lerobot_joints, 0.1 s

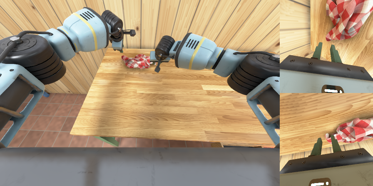R joints 116 18 -95 69 -122 62 -119, 732 -113 854, 57 0 -82, 1 100 0, 30. L joints 123 7 -97 41 -104 61 -56, 792 120 919, 55 0 -84, -83 10 -54, 28. Torso joints 361. Base. Head 0 55. Camera 202 0 1251, 57 0 -82, 0 -100 0
{"right_j1.pos": 116.0, "right_j2.pos": 18.4, "right_j3.pos": -94.9, "right_j4.pos": 68.7, "right_j5.pos": -121.7, "right_j6.pos": 62.4, "right_j7.pos": -119.5, "right_grip.pos": 27, "left_j1.pos": 122.9, "left_j2.pos": 7.3, "left_j3.pos": -96.7, "left_j4.pos": 41.0, "left_j5.pos": -103.5, "left_j6.pos": 60.7, "left_j7.pos": -56.5, "left_grip.pos": 25, "t1.pos": 360.5, "forward.pos": 0.0, "left.pos": 0.0, "turn_left.pos": 0.0, "pan.pos": 0.1, "tilt.pos": 55.0}

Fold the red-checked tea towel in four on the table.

{"right_j1.pos": 115.3, "right_j2.pos": 15.4, "right_j3.pos": -94.5, "right_j4.pos": 61.8, "right_j5.pos": -119.6, "right_j6.pos": 60.9, "right_j7.pos": -123.6, "right_grip.pos": 27, "left_j1.pos": 122.9, "left_j2.pos": 7.3, "left_j3.pos": -96.7, "left_j4.pos": 41.1, "left_j5.pos": -103.5, "left_j6.pos": 60.7, "left_j7.pos": -56.4, "left_grip.pos": 25, "t1.pos": 360.5, "forward.pos": -0.1, "left.pos": -0.1, "turn_left.pos": 0.0, "pan.pos": 0.1, "tilt.pos": 55.0}
